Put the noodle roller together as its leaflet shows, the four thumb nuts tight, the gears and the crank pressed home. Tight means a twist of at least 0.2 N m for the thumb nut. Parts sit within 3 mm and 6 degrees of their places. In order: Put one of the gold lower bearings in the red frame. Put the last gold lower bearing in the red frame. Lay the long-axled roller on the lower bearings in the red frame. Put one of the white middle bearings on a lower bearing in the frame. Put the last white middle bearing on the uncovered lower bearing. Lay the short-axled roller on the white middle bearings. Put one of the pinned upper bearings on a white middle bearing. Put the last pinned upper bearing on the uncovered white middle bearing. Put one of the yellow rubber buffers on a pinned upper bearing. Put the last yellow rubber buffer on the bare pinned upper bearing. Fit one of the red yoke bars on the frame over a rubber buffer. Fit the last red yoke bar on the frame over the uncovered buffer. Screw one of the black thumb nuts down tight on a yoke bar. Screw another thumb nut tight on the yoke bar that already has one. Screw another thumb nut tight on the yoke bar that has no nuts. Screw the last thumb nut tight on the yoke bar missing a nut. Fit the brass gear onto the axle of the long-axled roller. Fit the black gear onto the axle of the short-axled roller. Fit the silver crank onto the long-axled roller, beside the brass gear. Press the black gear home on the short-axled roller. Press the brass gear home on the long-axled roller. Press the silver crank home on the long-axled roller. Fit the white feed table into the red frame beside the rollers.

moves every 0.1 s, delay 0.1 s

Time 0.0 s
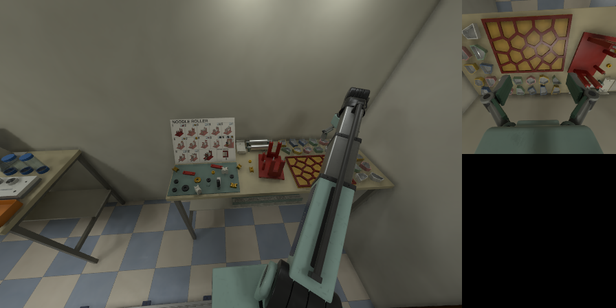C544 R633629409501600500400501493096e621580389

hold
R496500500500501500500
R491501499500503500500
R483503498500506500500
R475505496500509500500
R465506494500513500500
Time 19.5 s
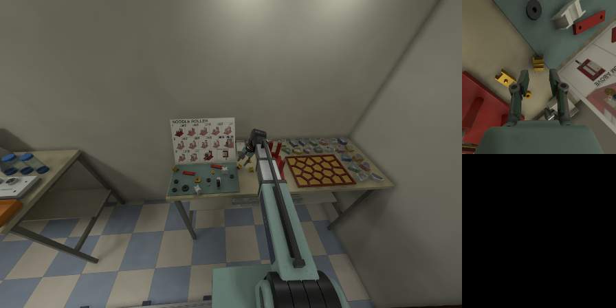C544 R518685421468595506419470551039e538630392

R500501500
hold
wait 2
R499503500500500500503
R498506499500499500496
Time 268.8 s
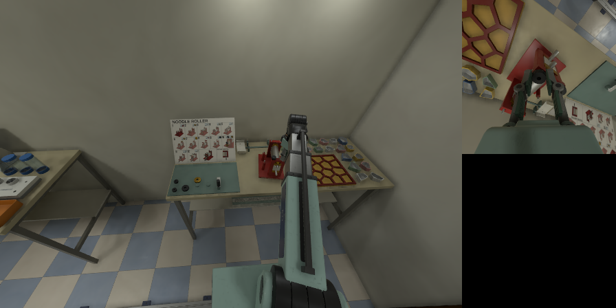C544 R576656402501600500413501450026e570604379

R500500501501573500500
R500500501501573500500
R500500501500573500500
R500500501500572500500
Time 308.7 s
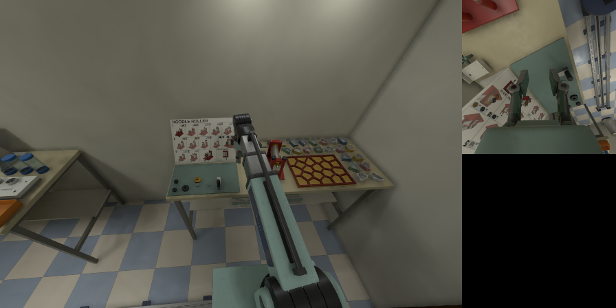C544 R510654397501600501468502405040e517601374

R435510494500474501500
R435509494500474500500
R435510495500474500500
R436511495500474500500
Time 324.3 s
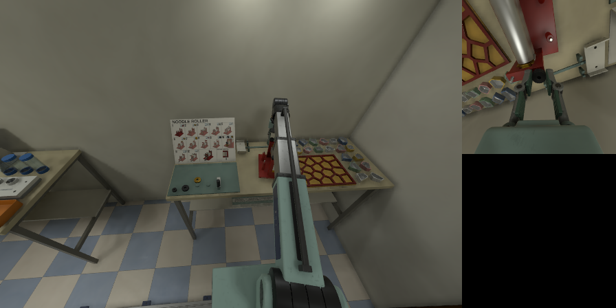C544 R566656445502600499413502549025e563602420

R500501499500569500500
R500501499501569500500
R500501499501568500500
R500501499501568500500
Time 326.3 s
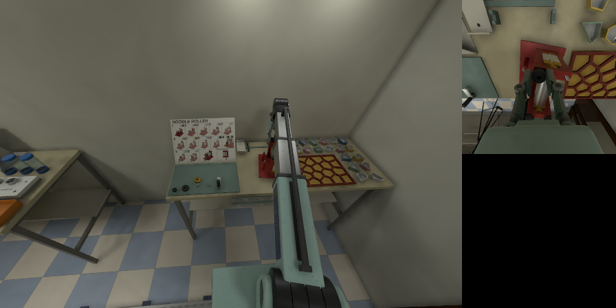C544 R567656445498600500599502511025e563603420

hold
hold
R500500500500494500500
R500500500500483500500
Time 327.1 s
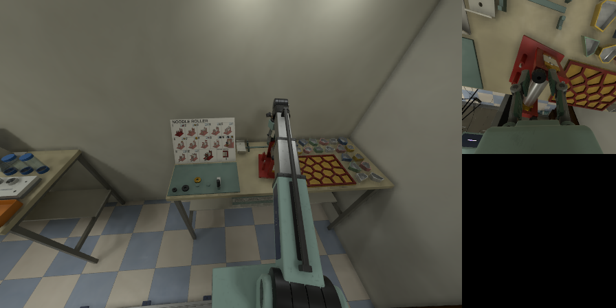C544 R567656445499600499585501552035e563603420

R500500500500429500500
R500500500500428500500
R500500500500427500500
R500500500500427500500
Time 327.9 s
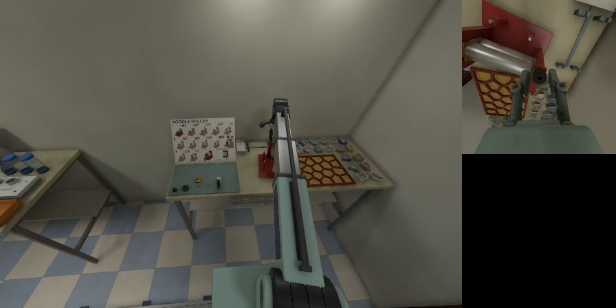C544 R566656445501600499459501591035e563603420

R500500500500428500500
R501500500500427500500
R501500500500427500500
R500500500500427500500
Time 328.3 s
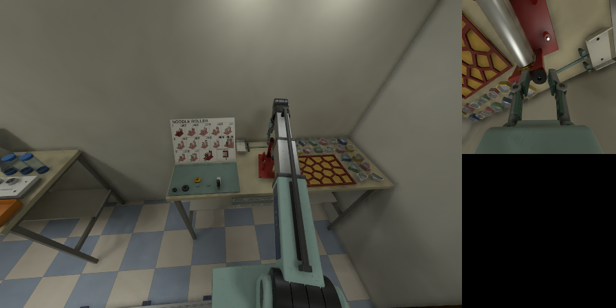C544 R566656445501600500407501537035e563603420

R500500500500428500500
R499500500500428500500
R499500500500428500500
R500500500500428500500
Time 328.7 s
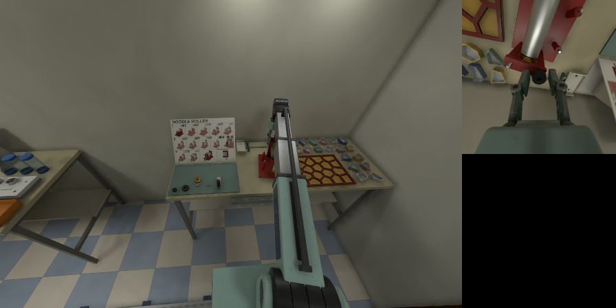C544 R566656444501600501412501452035e563603420

R500500500500428500500
R500500500500428500500
R500500500500427499500
R500500500500427499500
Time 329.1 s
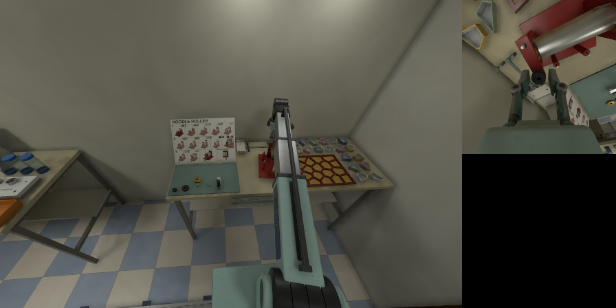C544 R566656444500600501462501408035e563603420

R500500500500427500500
R500500500500428500500
R500500500500428500500
R500500500500428500500
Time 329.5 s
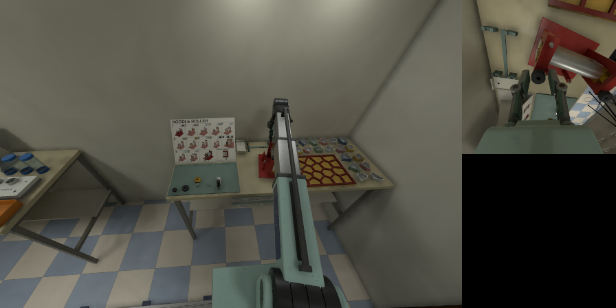C544 R566656444500600501538501407035e563603420

R500500500500433500500
R500500500500444500500
R500500500500460500500
R500500500500476500500
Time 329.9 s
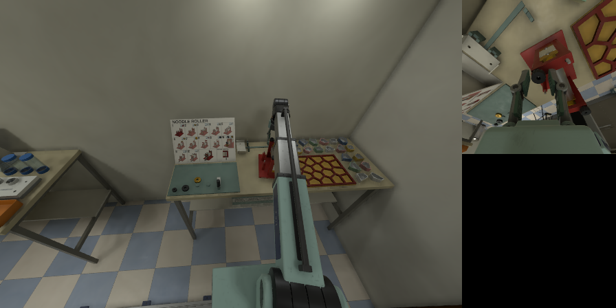C544 R567656444499600501588501453035e563603420

hold
hold
R500500500500499500478
hold
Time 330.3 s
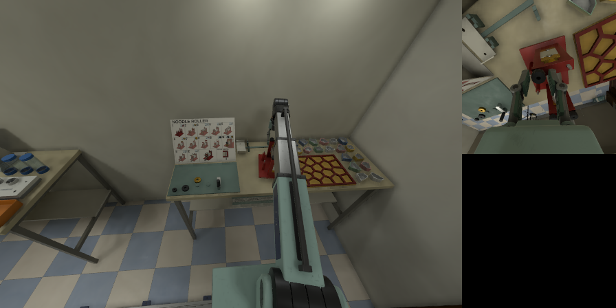C544 R567656444499600501594501466035e563603420

hold
hold
hold
hold
R501500500500506500500
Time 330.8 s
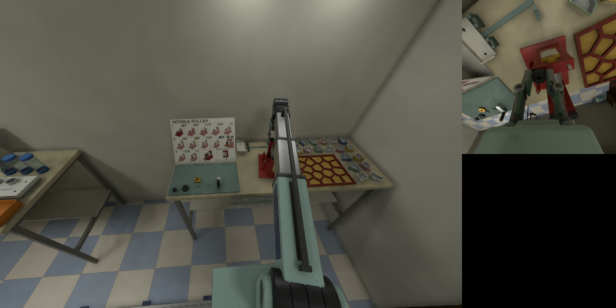C544 R567656444499600501594501466025e563603420

R501500500500517500500
R501500500500532500500
R501500500500549500500
R501500500500562500500
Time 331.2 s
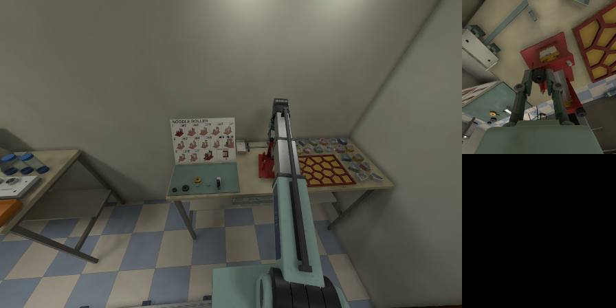C544 R567656444499600501582501443025e563603420

R501500500500569500500
R501500500500572500500
R501500499500573500500
R501500499500573500500
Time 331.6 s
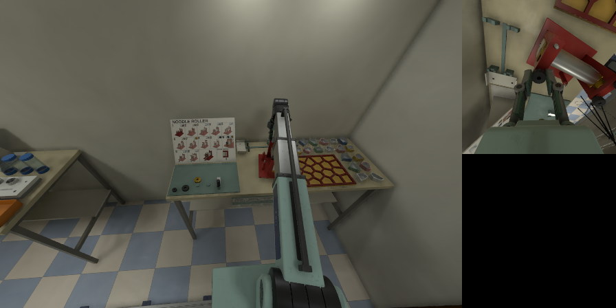C544 R566656444500600501531501405025e563603420

R501500499500573500500
R501500499500573500500
R501500499500573500500
R501500499500573500500
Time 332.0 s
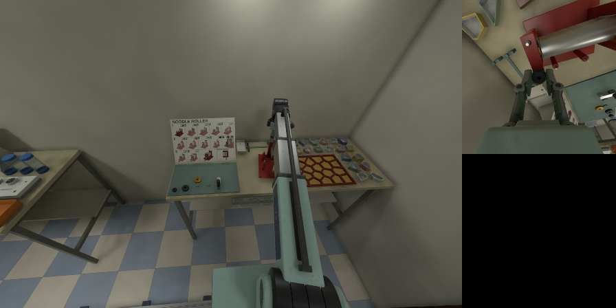C544 R566656444501600501447501415025e563603420

R501500498500573500500
R501500498500573500500
R501500498500573500500
R501500498500574500500
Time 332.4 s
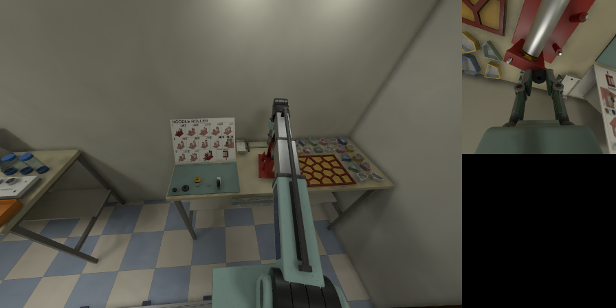C544 R566656445501600501406501467025e563603420

R501500498500574500500
R501500498500573500500
R501500498500573500500
R500500499500573500500
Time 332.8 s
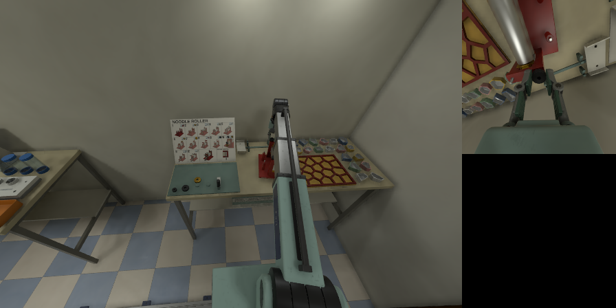C544 R566656445501600500410501543025e563603420

R500500499500573501500
R500500499500573501500
R500501499500573501500
R500501499500573500500
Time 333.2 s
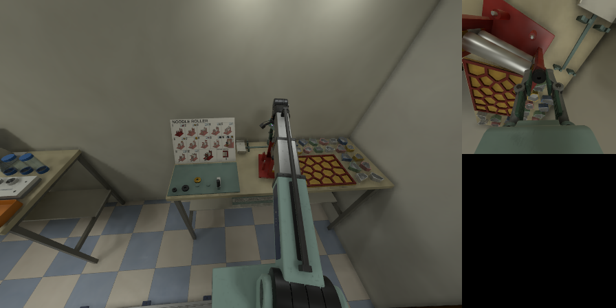C544 R566656445501600499466501594025e563603420

R500501499500573500500
R500500499500573500500
R500500499500573500500
R500500499500572500500
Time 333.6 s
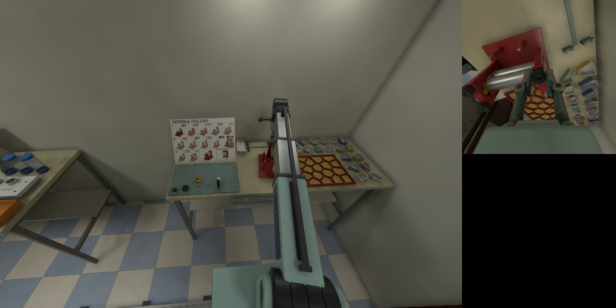C544 R567656445500600499542501591025e563603420

R500500500500572500500
R500501500500567500500
R500501500500557500500
R500501500500541500500
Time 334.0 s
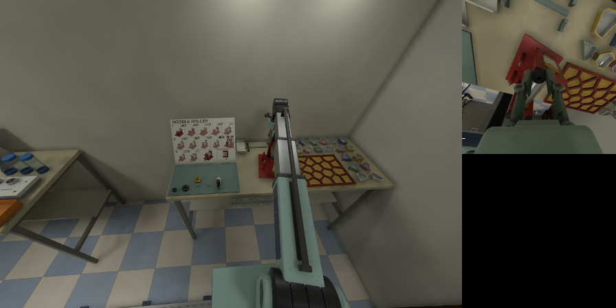C544 R567656445499600500595501531025e563603420

hold
R501501500500511500500
hold
hold
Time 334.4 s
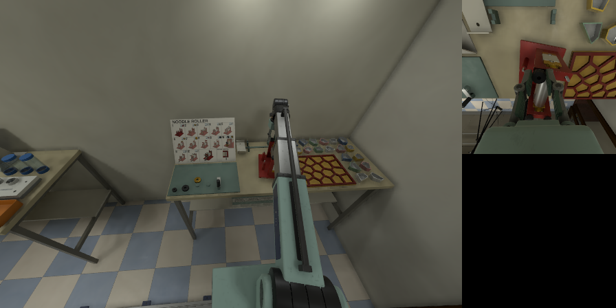C544 R567656445499600500599501511025e563603420

hold
hold
R501501500500499500514
R501501500500499500510
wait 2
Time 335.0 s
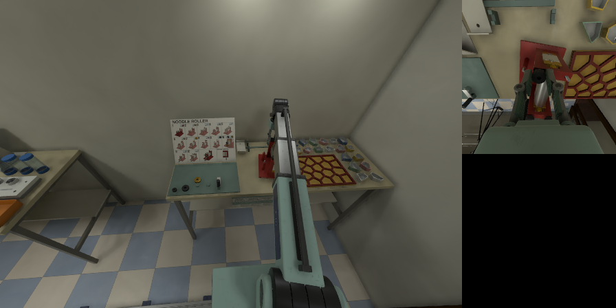C544 R567657445499600500599501510032e563603420

hold
hold
R500499500500494500500
R500499500500484500500
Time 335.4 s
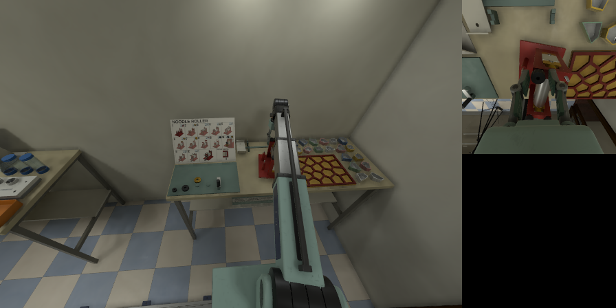C544 R567657445499600500599501512035e563603420

R500500500500468500500
R500500500500452500500
R499500500500439500500
R499500500500432500500
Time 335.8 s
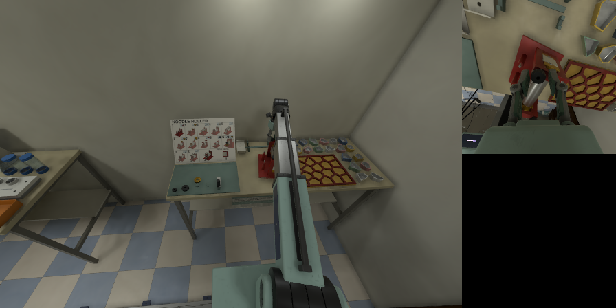C544 R567657445499600499586501551035e563603420

R499500500500429500500
R500500500500428500500
R500500500500428500500
R500500500500427500500
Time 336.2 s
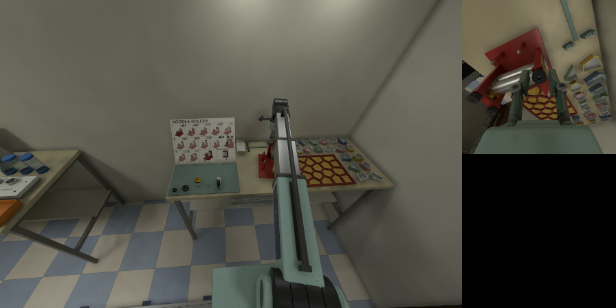C544 R566657445500600499535501594035e563603420

R500499500500427500500
R500499500500427500500
R500499500500428500500
R500500500500428500500
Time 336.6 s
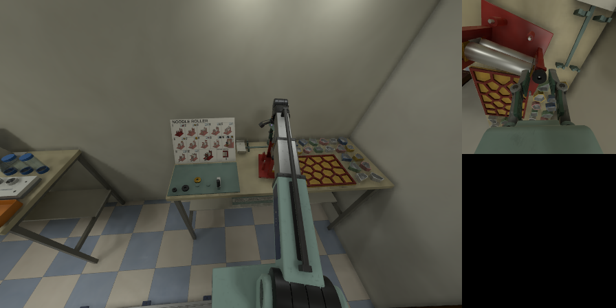C544 R566656445501600499459501591035e563603420

R500500500500428500500
R500501500500428500500
R500501500500428500500
R500501500500427500500
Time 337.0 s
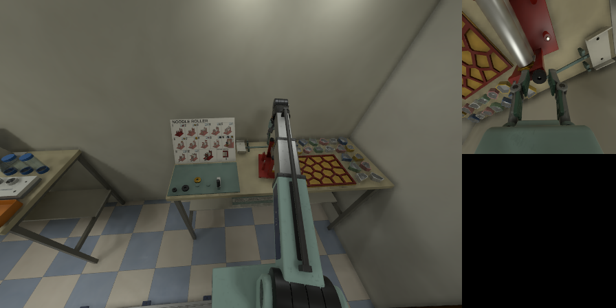C544 R566656445501600500407501537035e563603420

R500500500500427499500
R500500500500427499500
R500500500500428499500
R500500500499428500500
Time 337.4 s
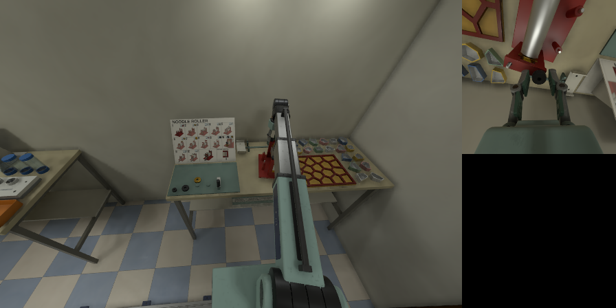C544 R566657444501600501412502452035e563603420

R500500500499428500500
R500500500500427500500
R500500500500427500500
R500500500500427500500
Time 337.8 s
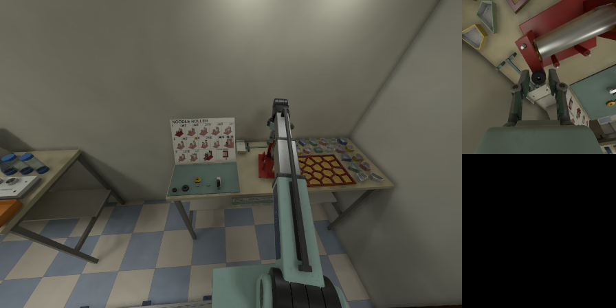C544 R566657444501600501462501408035e563603420

R500500500500428500500
R500500500500428500500
R500500500500428500500
R500500500500428500500
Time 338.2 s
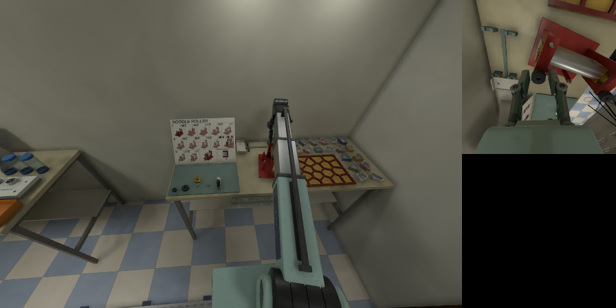C544 R566657444500600501538501407035e563603420

R500500500500433500500
R500500499500444500500
R500500499500459500500
hold
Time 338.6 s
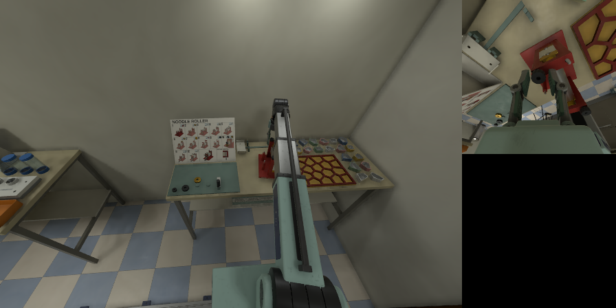C544 R567657444499600501588501453035e563603420

R500500500500489500500
hold
R500500500500499500478
hold
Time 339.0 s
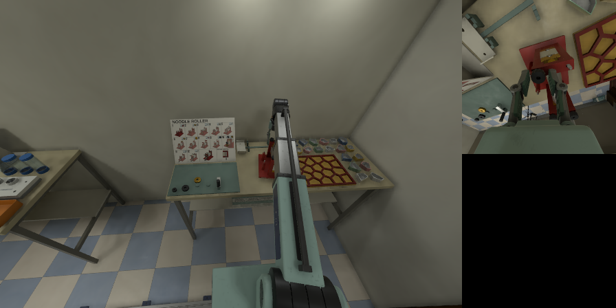C544 R567657444499600500594501466035e563603420

hold
hold
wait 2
R500500500500506500500
R501500500500516500500
